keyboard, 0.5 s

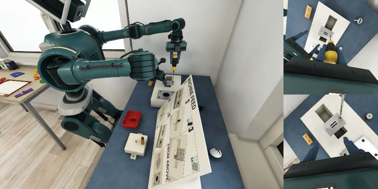R 89 477 739, 33 86 38, 75 0 -67, 80. L 184 356 773, 0 100 0, 100 0 1, 29. Base. Camera 577, -4 62 79, 100 7 0

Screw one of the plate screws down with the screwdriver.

L> s2 e64 x29
